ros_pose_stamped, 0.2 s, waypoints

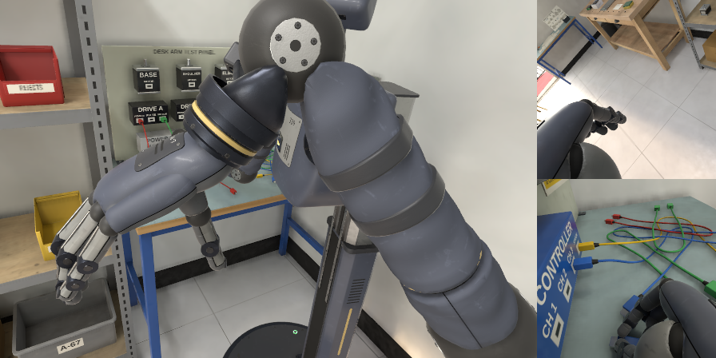R 243 -690 24, -7 -66 -75, -99 11 0, 0, tips 14 39 122, 17 55 123, 7 45 62, -10 44 56, -22 42 51. L 389 470 442, 0 0 -100, -100 0 0, 96, tips 15 12 123, 21 -106 124, 4 -106 125, -13 -107 122, -28 -104 102. Base. Camera 360 731 666, -24 -86 -46, -97 22 9
right_pose: {position: {x: 0.2431, y: -0.6897, z: 0.0244}, orientation: {x: 0.625, y: -0.696, z: 0.239, w: 0.262}}
right_gripper: {position: 0.0000}
right_thumb: {thumb_x: 0.0136, thumb_y: 0.0387, thumb_z: 0.1216}
right_index: {index_x: 0.0173, index_y: 0.0549, index_z: 0.1230}
right_middle: {middle_x: 0.0067, middle_y: 0.0455, middle_z: 0.0617}
right_ring: {ring_x: -0.0102, ring_y: 0.0437, ring_z: 0.0558}
right_little: {little_x: -0.0220, little_y: 0.0416, little_z: 0.0506}
left_pose: {position: {x: 0.3886, y: 0.4703, z: 0.4415}, orientation: {x: 0.707, y: -0.707, z: 0.000, w: 0.000}}
left_gripper: {position: 0.0960}
left_thumb: {thumb_x: 0.0150, thumb_y: 0.0120, thumb_z: 0.1231}
left_index: {index_x: 0.0211, index_y: -0.1056, index_z: 0.1242}
left_middle: {middle_x: 0.0040, middle_y: -0.1062, middle_z: 0.1253}
left_ring: {ring_x: -0.0126, ring_y: -0.1069, ring_z: 0.1215}
left_little: {little_x: -0.0281, little_y: -0.1044, little_z: 0.1022}
base: {forward: 0.0000, left: 0.0000, turn_left: 0.000}

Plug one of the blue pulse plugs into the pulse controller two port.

right_pose: {position: {x: 0.2430, y: -0.6969, z: 0.0144}, orientation: {x: 0.625, y: -0.695, z: 0.239, w: 0.262}}
right_thumb: {thumb_x: 0.0163, thumb_y: 0.0490, thumb_z: 0.1177}
right_index: {index_x: 0.0185, index_y: 0.0452, index_z: 0.1187}
right_middle: {middle_x: 0.0067, middle_y: 0.0455, middle_z: 0.0616}
right_ring: {ring_x: -0.0105, ring_y: 0.0432, ring_z: 0.0549}
right_little: {little_x: -0.0215, little_y: 0.0416, little_z: 0.0507}
left_pose: {position: {x: 0.3889, y: 0.4701, z: 0.4416}, orientation: {x: 0.707, y: -0.707, z: 0.000, w: 0.000}}
